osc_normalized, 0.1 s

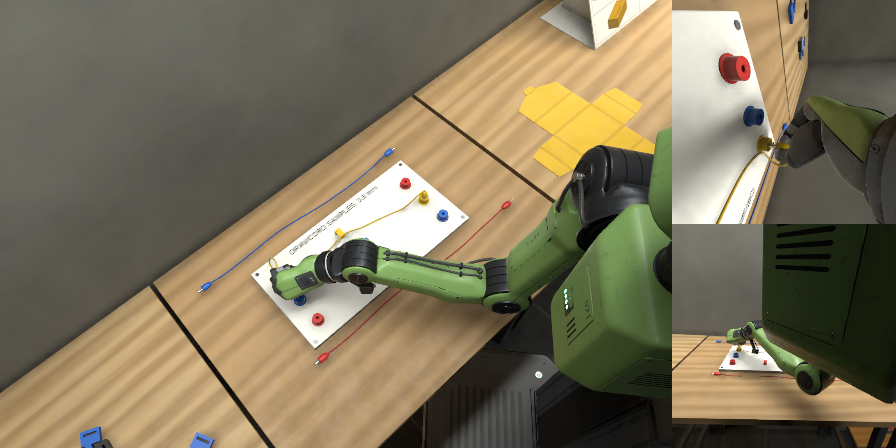R 618 -166 54, 58 -51 -63, 67 74 2, 1, tips 15 36 124, 16 60 125, 6 45 63, -10 42 56. Base. Camera 369 298 1104, 12 -49 -86, -99 -13 -6

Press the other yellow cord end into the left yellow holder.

[0.001, 0.006, 0.000, 0.000, 0.000, 0.000, 1.00, 0.000, 0.000, 0.000, 0.000, 0.000, 0.000, 0.000, 0.000, 0.000, 0.000, 0.000, 0.000, 0.000, 0.000, 0.000]
